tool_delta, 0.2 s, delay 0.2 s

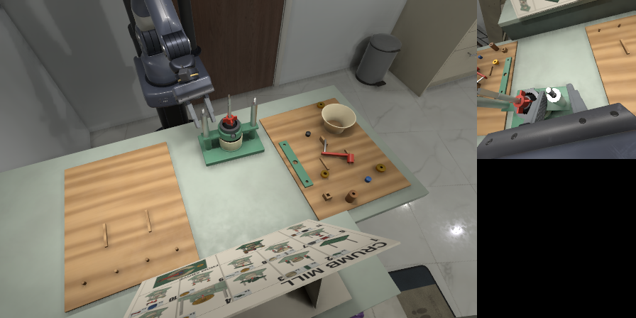R -100 586 553, 34 72 -61, -88 0 -48, 40. Base. Camera 1582, 0 82 58, 100 0 0

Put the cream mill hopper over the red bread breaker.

R503500472 B500500500
